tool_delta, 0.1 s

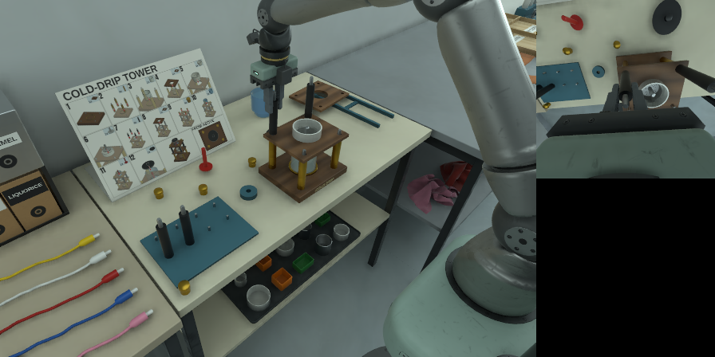R 17 466 804, 0 100 1, 75 -1 66, 21. Base. Camera 690, 0 66 75, 100 -1 0

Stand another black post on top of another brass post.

R499501504500499500489 B500500500
